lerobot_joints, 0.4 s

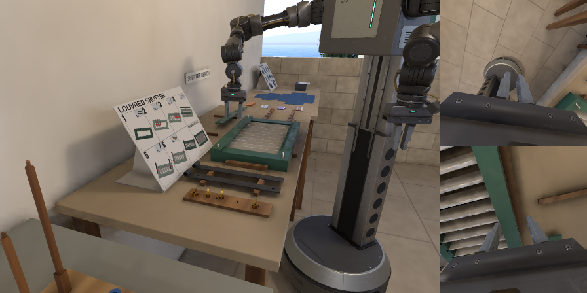R joints 78 35 -109 90 -64 -10 -81, 510 -284 112, 0 0 -100, 71 -70 0, 54. L joints 85 64 -122 134 -63 -26 32, 302 380 159, 0 0 -100, 84 -54 0, 15. Torso joints 942. Base. Camera 1086 835 446, -38 -85 -37, -91 41 0
{"right_j1.pos": 78.2, "right_j2.pos": 35.3, "right_j3.pos": -108.8, "right_j4.pos": 90.4, "right_j5.pos": -64.2, "right_j6.pos": -9.9, "right_j7.pos": -80.8, "right_grip.pos": 49, "left_j1.pos": 85.4, "left_j2.pos": 63.8, "left_j3.pos": -122.4, "left_j4.pos": 133.6, "left_j5.pos": -63.1, "left_j6.pos": -25.7, "left_j7.pos": 31.6, "left_grip.pos": 14, "t1.pos": 941.7, "forward.pos": 0.0, "left.pos": 0.0, "turn_left.pos": 0.0}

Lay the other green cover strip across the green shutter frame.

{"right_j1.pos": 81.3, "right_j2.pos": 50.1, "right_j3.pos": -108.9, "right_j4.pos": 95.5, "right_j5.pos": -63.7, "right_j6.pos": -7.9, "right_j7.pos": -90.9, "right_grip.pos": 60, "left_j1.pos": 85.4, "left_j2.pos": 63.9, "left_j3.pos": -122.4, "left_j4.pos": 133.6, "left_j5.pos": -63.1, "left_j6.pos": -25.7, "left_j7.pos": 31.5, "left_grip.pos": 14, "t1.pos": 941.7, "forward.pos": 0.0, "left.pos": 0.0, "turn_left.pos": 0.0}
